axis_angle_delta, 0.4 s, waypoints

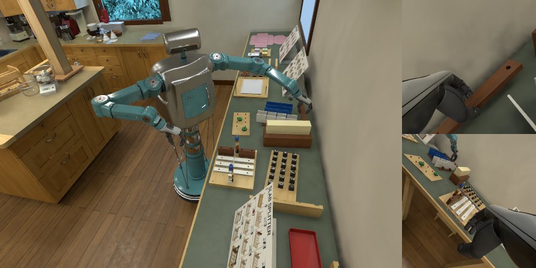R 358 -310 1074, 0 0 -100, 71 70 0, 33, tips 15 23 124, 22 70 125, 4 71 125. L 552 601 926, 2 2 -100, -79 -62 -3, 24, tips 16 -26 125, 21 -65 125, 4 -65 125. Base. Camera 1231 -720 1893, -65 43 -63, 61 79 -9

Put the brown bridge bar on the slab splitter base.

right position: 0.0 0.0 0.0; gripper: 3.3; thumb: 0.0 0.0 0.0; index: 0.0 -0.1 0.1; middle: 0.0 0.0 0.0
left position: -1.5 -2.1 9.7; rotation: -0.86 0.49 0.17 0.1; gripper: 0.9; thumb: 0.3 -2.8 -1.0; index: -0.1 1.7 -0.6; middle: 0.0 1.0 -0.3
base: 0.0 0.0 0.0
